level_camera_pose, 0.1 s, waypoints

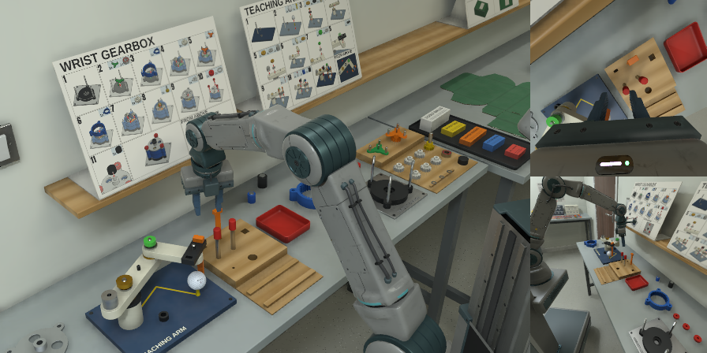R -136 811 1144, -5 99 16, 95 0 32, 39. Base. Camera 989, 0 54 84, 100 0 0
R466703536495599516595500532039 B500500500

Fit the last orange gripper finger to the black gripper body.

R469706551489599513577500564039
